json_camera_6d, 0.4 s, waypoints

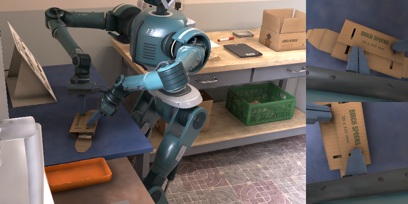R -294 40 1764, -1 100 7, -100 -1 -3, 0. L -246 79 1683, -67 70 27, -12 -45 89, 0. Base. Camera 888, 6 -89 -44
{"right": {"position": [-0.294, 0.040, 1.764], "rotation": [0.025, 0.075, -0.997, -1.000, -0.013, -0.026], "gripper": 0.000}, "left": {"position": [-0.246, 0.079, 1.683], "rotation": [-0.738, -0.560, -0.378, -0.115, -0.447, 0.887], "gripper": 0.000}, "base": [0.000, 0.000, 0.000]}

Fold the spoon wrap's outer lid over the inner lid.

{"right": {"position": [-0.294, 0.045, 1.766], "rotation": [0.025, 0.079, -0.997, -1.000, 0.001, -0.025], "gripper": 0.000}, "left": {"position": [-0.233, 0.068, 1.674], "rotation": [-0.760, -0.628, -0.169, 0.142, -0.414, 0.899], "gripper": 0.040}, "base": [0.000, 0.000, 0.000]}
